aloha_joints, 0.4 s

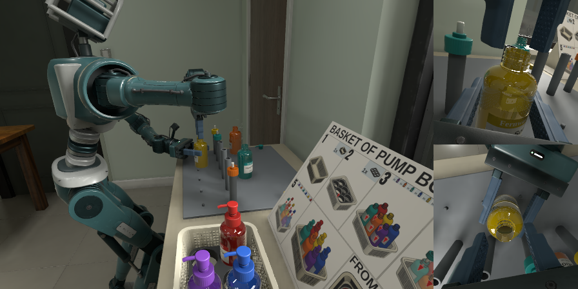R joints 88 62 -84 132 -88 93 -88, 335 -219 963, 0 0 -100, 39 92 0, 46. L joints 40 8 -95 100 -53 -36 -88, 339 -227 895, 51 -86 0, -86 -51 0, 54. Torso joints 383. Base. Camera -114 -1010 1241, 52 78 -34, 82 -57 -4
[0.697, 0.133, -1.661, 1.743, -0.921, -0.635, -1.529, 0.49, 1.529, 1.082, -1.474, 2.297, -1.542, 1.629, -1.528, 0.42, 0.383, 0.000, 0.000, 0.000]

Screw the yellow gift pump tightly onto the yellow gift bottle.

[0.697, 0.133, -1.661, 1.743, -0.922, -0.635, -1.529, 0.40, 1.573, 0.999, -1.427, 2.210, -1.480, 1.687, -1.745, 0.42, 0.383, 0.000, 0.000, 0.000]
